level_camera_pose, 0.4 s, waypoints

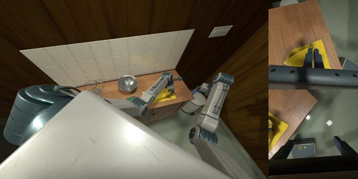R 520 613 341, 0 100 0, 85 0 -52, 110. L 368 720 464, 51 86 -11, -16 -3 -99, 5. Camera 1594, 0 83 56, 100 0 0
R630653335500600500585500448110 L592680366551586489484497401005

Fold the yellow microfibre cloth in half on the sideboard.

L592681365550586488484496401004
